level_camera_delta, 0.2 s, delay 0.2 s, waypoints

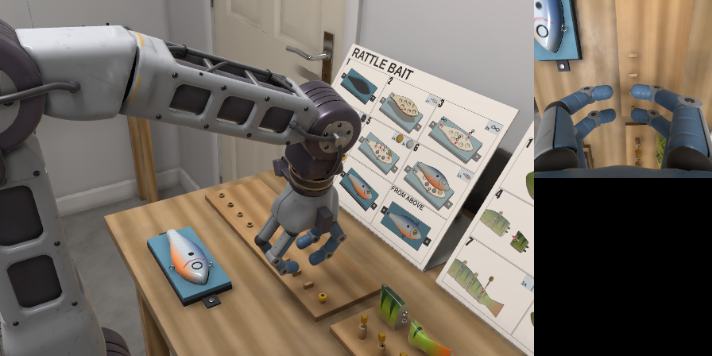R 46 516 641, -9 99 15, 88 1 48, 22, tips 18 -20 131, 18 18 131, -18 18 130, -18 -18 131. Camera 589, 0 50 86, 100 0 0

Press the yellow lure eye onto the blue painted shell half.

R531533490504499501498t500502500i500500500m500500501r500499500
